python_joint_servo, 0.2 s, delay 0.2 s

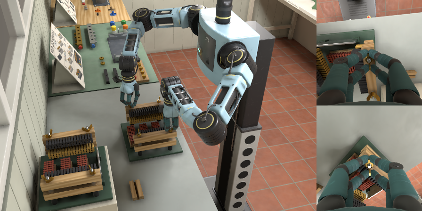R joints 82 36 -102 103 -101 75 25, 439 -110 148, 0 -1 -100, -71 -70 0, 0, tips 19 -7 130, 19 6 131, -19 8 131, -19 -6 130. L joints 56 46 -85 132 59 -91 -11, 300 112 148, 0 0 -100, 11 99 0, 0, tips 19 4 130, 19 -9 131, -19 -5 131, -19 8 131. Torso joints 865. Base. Camera 622 1228 1115, -19 -79 -59, -97 24 -1
right.servo_j([1.425, 0.620, -1.780, 1.790, -1.760, 1.317, 0.430])
right.gripper.move(0.000)
right.move_thumb(0.019, -0.007, 0.130)
right.move_index(0.019, 0.006, 0.131)
right.move_middle(-0.019, 0.008, 0.131)
right.move_ring(-0.019, -0.006, 0.130)
left.servo_j([0.971, 0.799, -1.477, 2.311, 1.034, -1.595, -0.193])
left.gripper.move(0.000)
left.move_thumb(0.019, 0.004, 0.130)
left.move_index(0.019, -0.009, 0.131)
left.move_middle(-0.019, -0.005, 0.131)
left.move_ring(-0.019, 0.008, 0.131)
torso.move(0.865)
base.move(0.000, 0.000, 0.000)

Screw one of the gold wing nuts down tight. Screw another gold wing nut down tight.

right.servo_j([1.366, 0.628, -1.710, 1.794, -1.798, 1.362, 1.474])
right.move_thumb(0.019, 0.014, 0.118)
right.move_index(0.019, -0.024, 0.109)
right.move_middle(-0.019, -0.026, 0.108)
right.move_ring(-0.019, 0.023, 0.109)
left.servo_j([1.118, 0.796, -1.614, 2.309, 1.083, -1.519, -1.199])
left.move_thumb(0.018, -0.017, 0.117)
left.move_index(0.019, 0.024, 0.108)
left.move_middle(-0.019, 0.026, 0.109)
left.move_ring(-0.019, -0.023, 0.108)
